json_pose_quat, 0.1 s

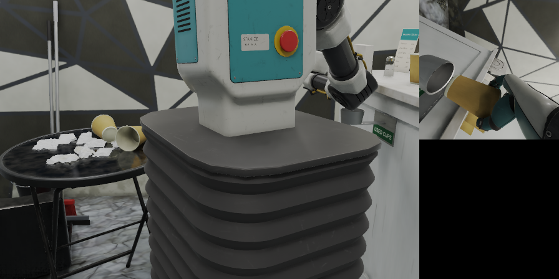R 426 -769 939, -40 -88 -26, 91 -42 0, 72, tips 15 3 124, 24 89 125, 6 91 125, -10 42 58, -22 41 53. Base. Camera -576 343 1119, 86 -43 -29, -45 -89 -1
{"arm": {"position": [0.426, -0.769, 0.939], "rotation": [0.328, 0.668, 0.429, -0.512], "gripper": 0.072, "thumb": [0.015, 0.003, 0.124], "index": [0.024, 0.089, 0.125], "middle": [0.006, 0.091, 0.125], "ring": [-0.010, 0.042, 0.058], "little": [-0.022, 0.041, 0.053]}, "base": [0.000, 0.000, 0.000]}

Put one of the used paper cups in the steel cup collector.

{"arm": {"position": [0.427, -0.768, 0.935], "gripper": 0.058, "thumb": [0.016, 0.009, 0.124], "index": [0.024, 0.085, 0.125], "middle": [0.006, 0.090, 0.125], "ring": [-0.011, 0.042, 0.059], "little": [-0.021, 0.040, 0.054]}}
